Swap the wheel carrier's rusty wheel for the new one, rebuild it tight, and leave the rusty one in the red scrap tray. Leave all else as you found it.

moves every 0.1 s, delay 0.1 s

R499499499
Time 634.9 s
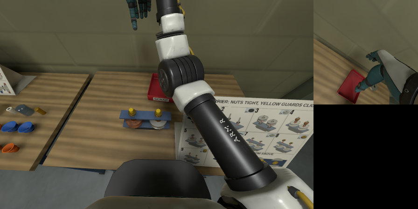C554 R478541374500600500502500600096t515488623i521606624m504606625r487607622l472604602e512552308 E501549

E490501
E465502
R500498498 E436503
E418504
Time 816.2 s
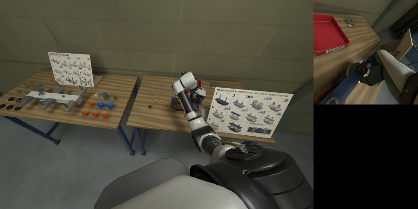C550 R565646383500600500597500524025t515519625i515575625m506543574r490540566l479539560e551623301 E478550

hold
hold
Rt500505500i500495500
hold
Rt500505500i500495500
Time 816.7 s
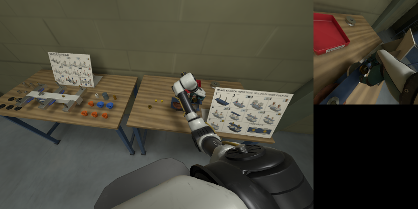C550 R565647383500600500597500524024t515520624i515574626m506543574r490540566l478539560e551623301 E478550

Rt500504500i500495500
Rt500504500i500495500
Rt500504500i500494500
Rt500501500i500498500
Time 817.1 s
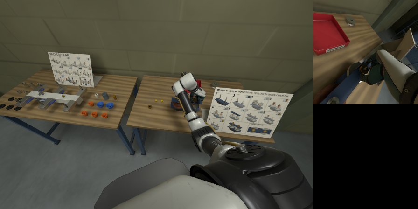C550 R565647383500600500597500524015t515525624i516568626m506543574r490540566l478539560e551623301 E478550

Rt500504499i500494498r500500499l500500499
Rt500509498i501490497m501500497r500500497l501500497
Ri501490497
Rt500510498i501489498m500500497r500500497l501501497
Rt501510498m500500497r500500497l501501497
Rm500500497r500500497
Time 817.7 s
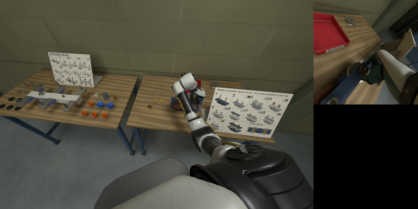C550 R565647383500600500597500524014t515526624i515566625m507543571r490540563l479539557e551623301 E478550

Rm500500497r500500497l500500498
hold
Rt501512497i502488496m500500497r500501497l500500498
Rt502517495i503484494m500500497l500501498
Ri503483494
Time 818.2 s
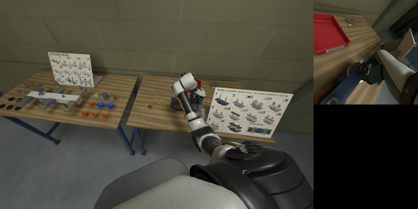C550 R565647383500600500597500524013t515526624i515566626m507543566r490540558l479540553e551623301 E478550

R499498499500497500500t501518495i502482495m500501498r500501499l500501499
R500498499500494500500l500501499
R500498499500493500500
R500498499501493500500m500501499r499501499
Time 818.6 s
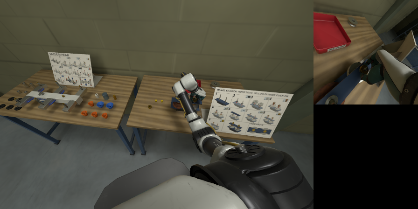C550 R565647383500600500596500528013t515527624i515566625m507544563r490541557l478541552e551624300 E478550

R500498499501493500500
R500498499500492500500
R500498499500492500500
R500498499500493500500
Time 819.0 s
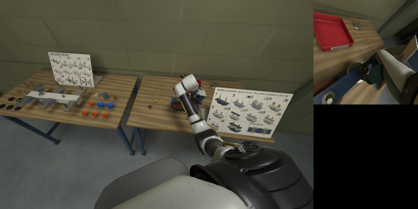C550 R565647383500600500592500539014t516527624i515566626m507545562r490542556l478542551e554625298 E478550

hold
hold
R499498499500492500500
R499498499500485500500
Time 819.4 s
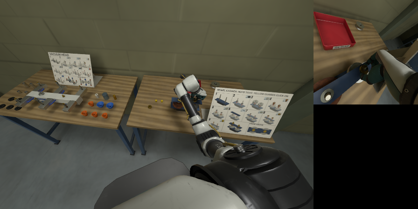C550 R565647383500600500590500544014t516527624i515566626m507545562r490542556l478542551e556625297 E478550

R500498499500482500500
R500498499501481500500
R499498499501481500500
R499499499500481500500t499518495i503482494r500501499
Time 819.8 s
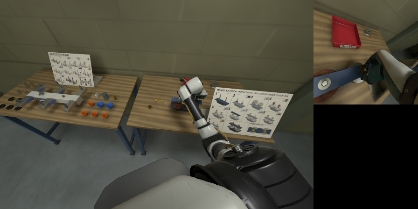C550 R565647383500600500575500566014t516527624i515566626m507545562r490542556l478542551e562625293 E478550

R499499499500482500500
R499499499500482500500
R499499499500482501500
R499498499500483501500
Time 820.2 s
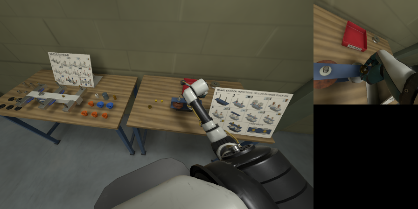C550 R565647383500600500558500581013t516527624i515566625m507545562r490543556l478542551e571623288 E478550

R499498498500489500500
hold
R499499499
hold
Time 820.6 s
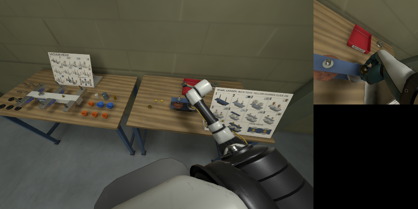C550 R565647383500600500544500590013t515527624i515566626m507545562r490543556l478542551e577621286 E478550

hold
Rt499509498i501490498
Rt500499500i500499500
Rt500498500i500502500
Rt500496500i500504500
Rt500490500i500510500m500499503r500499502l500499501
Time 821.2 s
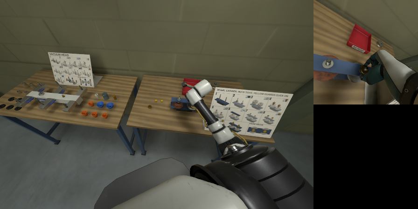C550 R565647383500600500544500590016t516526624i515568626m507545562r490543556l478542551e577621286 E478550

Rt500483500i501519499m500499506r500497503l501497503
Ri501514499m500500507r500498506l501498505
Rm500500506r500499504l500499503
Ri500501500m500500505l500500502
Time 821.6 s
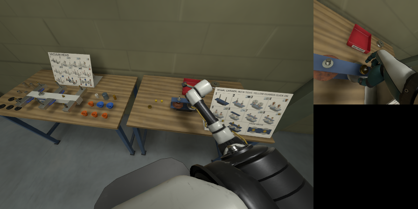C550 R565647383500600500544500590040t515509624i515585625m507544569r490540561l479539555e577621286 E478550

Rm500499504r500500502l500501503
hold
Rr500500502
Rr500500502l500500501
Rm500500501r500500502
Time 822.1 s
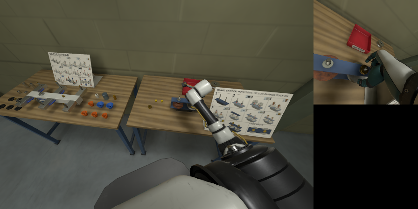C550 R565647383500600500544500590042t515508624i515586625m507543574r490540564l478540558e577621286 E478550

Rr500500502
Rl500499501
Rl501499501
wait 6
R499499500
hold
hold
hold
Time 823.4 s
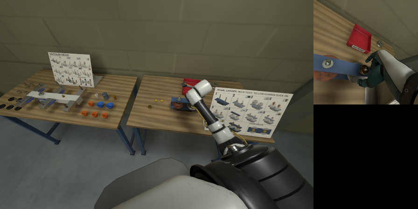C550 R565647383500600500544500590042t515508624i515586625m507543574r490540566l479539560e577621287 E478550

R497497496
R496497492
R495497491
R496498492
R496498494
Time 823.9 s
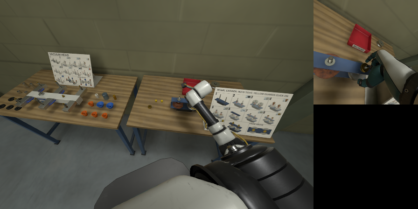C550 R564647381500600500544500590042t515508624i515586625m507543574r490540566l479539560e578621285 E478550

R497498496
R497498497
hold
hold
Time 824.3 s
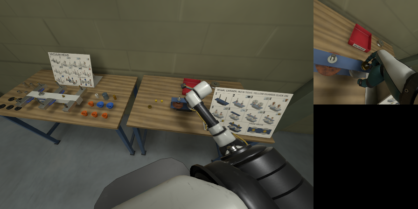C550 R563646379500600500544500590042t515508624i515586625m507543574r490540566l479539560e578622284 E478550

Ri500499500
hold
R497499500i500498500
R494499500
R491498499
R491498498
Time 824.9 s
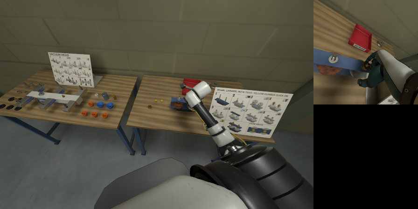C550 R562646379500600500544500590042t515508624i515586625m507543574r490540566l479539560e577622284 E478550

R491498497i500496501
R492498496i500495501
R492498495i500493501
R493499494i501492500
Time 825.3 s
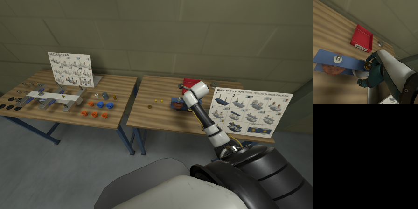C550 R559646379500600500544500590044t515508624i514590625m507543574r490540566l479539560e573624284 E478550

R494499493i501490500
R496499492i500490500
R497499491500500500500i499491500
R499499490t500501500i499492500
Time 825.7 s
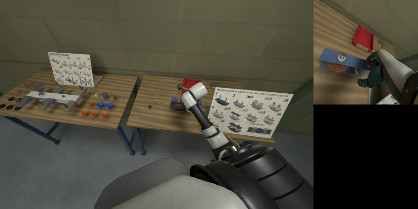C550 R557646377500600500544500590043t515508624i516587625m507543574r490540566l479539560e572626283 E478550

R501498490
R502498491
R503498492i498499499
R504498492i498502500
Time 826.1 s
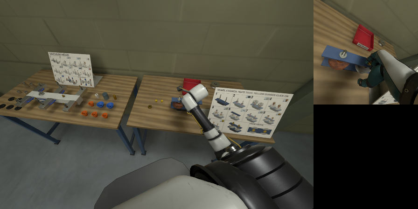C550 R557646374499600500544500590038t515508624i517579626m507543574r490540566l479539560e574625280 E478550

R505498493i498504500
R506498494i498506500
R507499496i497507500
R507499497i497508499
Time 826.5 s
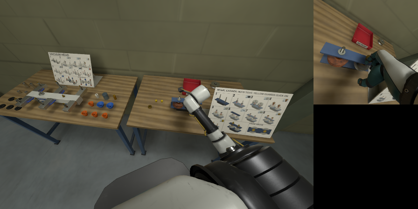C550 R558646372500600500544500590037t515509624i516578625m507543574r490540566l479539560e578624279 E478550

R507499498i498510499
R508499500i499511499
R507499502i499511500
R506499503i499512500
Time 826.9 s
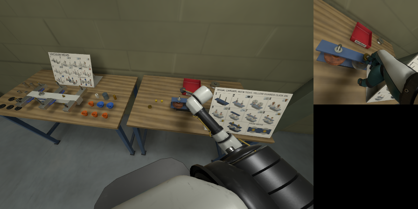C550 R561646371500600500544500590038t515509624i514580625m507543574r490540566l479539560e584621278 E478550

R505499504i500513500
R505498506
R503498508i501510499
R502498508i502507499
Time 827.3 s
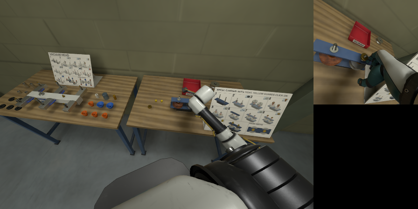C550 R564646372500600500544500590042t515509624i513587625m507543574r490540566l479539560e586618278 E478550

R501498507i502504499
R500498507i502501500
R499499507i502497500
R498499506i501495501
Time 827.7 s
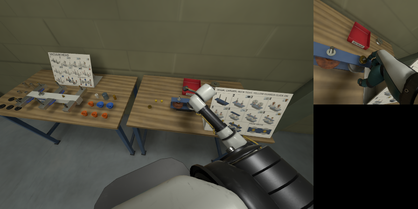C550 R565646374500600500544500590045t515508624i515593624m507543574r490540566l479539560e586618280 E478550

R497498505i500494501
R496498505i500494501
R494498506i500494500
R492498505i501495500
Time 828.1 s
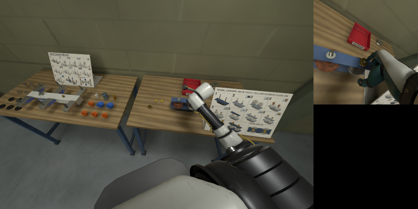C550 R564646376500600500544500590043t515508624i515589625m507543574r490540566l479539560e583619282 E478550

R491498504i501495500
R491498502i502494501
R490498501i502493501
R490498499
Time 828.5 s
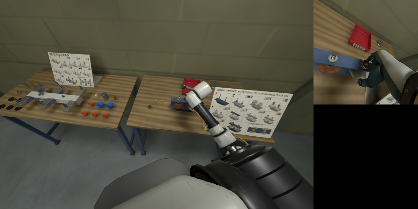C550 R562646378500600500544500590042t515508624i514589625m507543574r490540566l479539560e577622283 E478550

R491499498i502491500
R492499497i502490500
R492499495i501489500
R493498493i500490500
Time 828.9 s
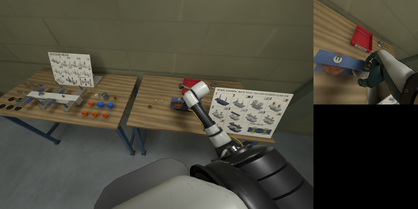C550 R559646378500600500544500590042t515508624i516588625m507543574r490540566l479539560e574624284 E478550

R495498492
R496499491i499492500
R498499491
R499499491i498496499
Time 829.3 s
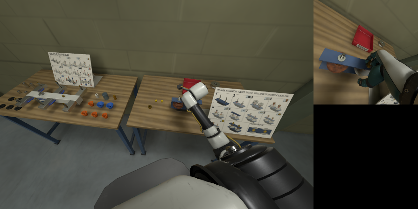C550 R557646377500600500544500590040t515509624i517583626m507543574r490540566l479539560e573625282 E478550

R500499491
R501499491i498500500
R502498492i498502500
R504498493i498504500
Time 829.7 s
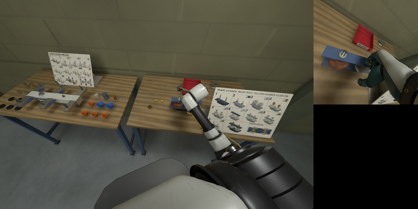C550 R557646374500600500544500590037t515509624i516578625m507543574r490540566l479539560e574625281 E478550

R505499493i498505500
R506499494i497506500
R506499495i497507500
R507499497i498508500
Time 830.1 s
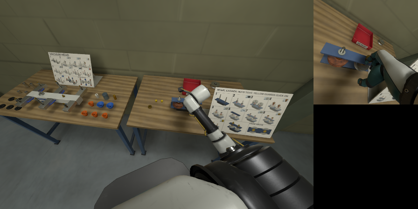C550 R558646372499600500544500590037t515509624i516579625m507543574r490540566l479539560e578624279 E478550

R507499498i498509500
R508499499i499510499
R507499501i499511499
R507498503i499511499
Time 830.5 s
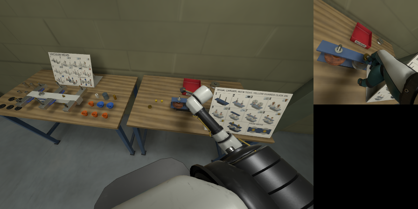C550 R561646371500600500544500590038t515509624i514580626m507543574r490540566l479539560e584621278 E478550

R506498505i500511499
R505499506i501511499
R503499507i501510499
R502499507i502507500
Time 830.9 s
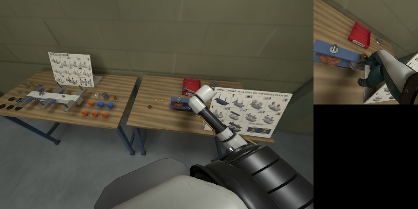C550 R564645372500600500544500590041t515509624i513586625m507543574r490540566l479539560e587618279 E478550

R501498507
R500498507i502501500
R499498507i502498500
R497499507i501496501
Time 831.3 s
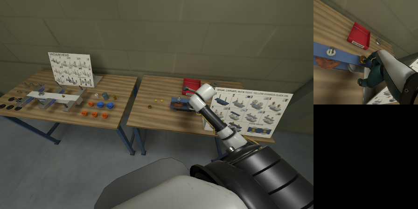C550 R565645374500600500544500590045t515508624i514593625m507543574r490540566l479539560e586617280 E478550

R496499506i501496501
R496499505i501495501
R495498505i501495500
R493498505i501494500
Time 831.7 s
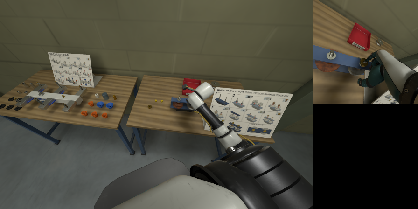C550 R564646377500600500544500590043t515508624i515590625m507543574r490540566l479539560e582619282 E478550

R493498504
Ri501494500
Ri501494501
Ri501493501
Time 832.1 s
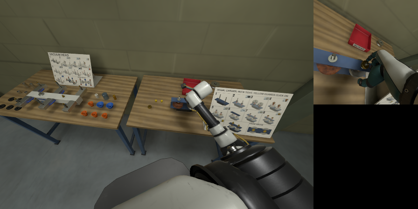C550 R563645378500600500544500590042t515508624i515588625m507543574r490540566l479539560e579621283 E478550

hold
R498498499i501492500
R496498499
R493498500i501492500
R491498499i501492500
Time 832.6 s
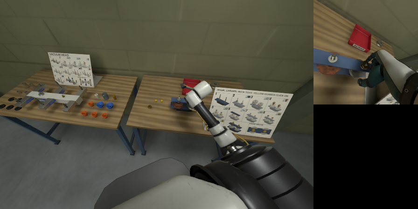C550 R562645379500600500544500590042t515509624i515587625m507543574r490540566l479539560e578621284 E478550

R491498498i501491500
R492499496
R493499495i501490500
R493499493
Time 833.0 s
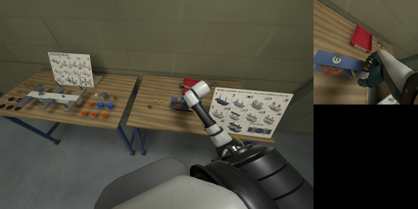C550 R560645379500600500544500590042t515509624i516588625m507543574r490540566l479539560e575623284 E478550

R494499492i500489499
R495499491
R497499491
R498499490i498494500
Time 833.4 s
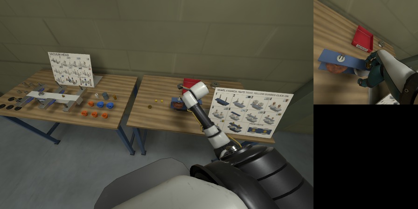C550 R558645377499600501544500590040t515509624i517584625m507543574r490540566l479539560e573625283 E478550

R499499490
R501500491i497500500
R503499492i497502500
R503499492i498504500
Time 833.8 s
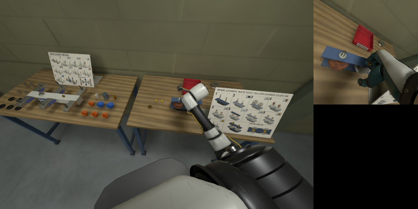C550 R557645374500600500544500590036t515509624i516577625m507543574r490540566l479539560e574625281 E478550

R504499493i498506500
R505499494i498507500
R506499495i498508500
R507500496i498509500
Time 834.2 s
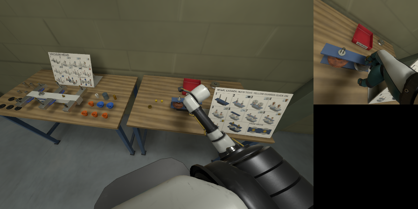C550 R558645372499600500544500590037t515509624i515578625m507543574r490540566l479539560e578624279 E478550

R508500497i498510500
R508500499i498511500
R508500501i499512500
R507500503i499512499
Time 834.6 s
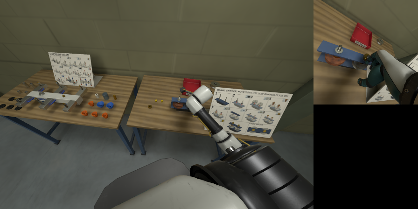C550 R561645371500600501544500590038t515509624i514580626m507543574r490540566l479539560e583621278 E478550

R506500504i500513499
R505500506i500514499
R504499507i501513499
R502498507i502510499
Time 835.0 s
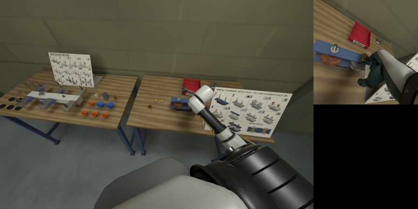C550 R563646372500600500544500590041t515509624i513585626m507543574r490540566l479539560e586618279 E478550

R501498507
R500498507i503502499
R499498507i503498500
R498499506i501496500
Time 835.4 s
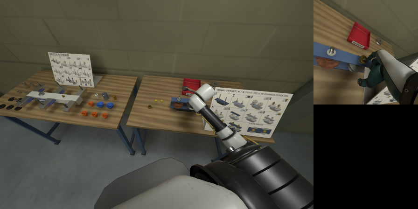C550 R565645374500600500544500590046t515508624i515595624m507543574r490540566l479539560e586618280 E478550

R497499506i501495501
R497499505i500494501
R496498505i500494501
R494498504i500494501
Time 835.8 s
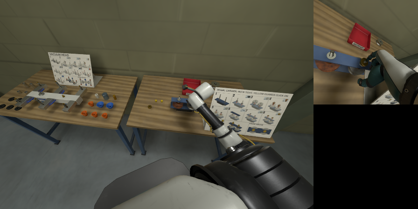C550 R564646376500600500544500590043t515508624i515591625m507543574r490540566l479539560e583619282 E478550

R493498504i501494500
R492498503
R491499502i502493500
R490498500
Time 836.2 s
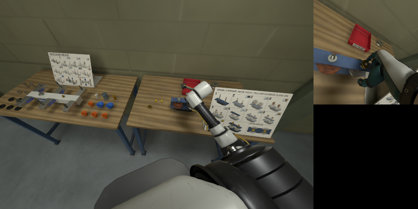C550 R562645378500600500544500590042t515508624i514588625m507543574r490540566l479539560e578621283 E478550

R491498499i501492501
R492498497i501491501
R493499496
R493499494i500490500
